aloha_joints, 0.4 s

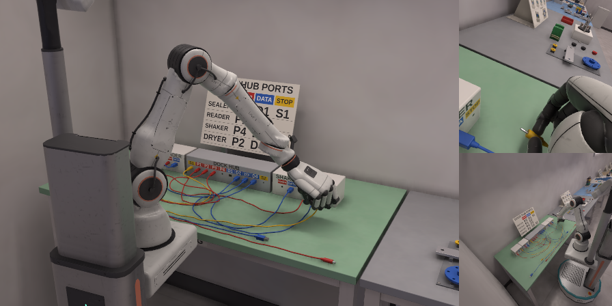R joints 37 21 119 -81 30 123, 500 -419 46, 28 -4 -96, -14 -99 0, 0, tips 25 54 153, 26 80 156, 9 64 89, -15 61 79, -31 60 72. Torso joints 521. Base. Camera -1066 -736 831, 87 36 -35, 38 -92 -1
[0.641, 0.361, 2.076, -1.416, 0.525, 2.152, 0.00, 0.025, 0.054, 0.153, 0.026, 0.080, 0.156, 0.009, 0.064, 0.089, -0.015, 0.061, 0.079, -0.031, 0.060, 0.072, 0.521, 0.000, 0.000, 0.000]

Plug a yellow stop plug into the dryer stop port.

[0.630, 0.452, 1.893, -1.051, 0.643, 1.691, 0.00, 0.029, 0.075, 0.142, 0.031, 0.058, 0.142, 0.009, 0.063, 0.090, -0.015, 0.062, 0.079, -0.030, 0.059, 0.072, 0.521, 0.000, 0.000, 0.000]
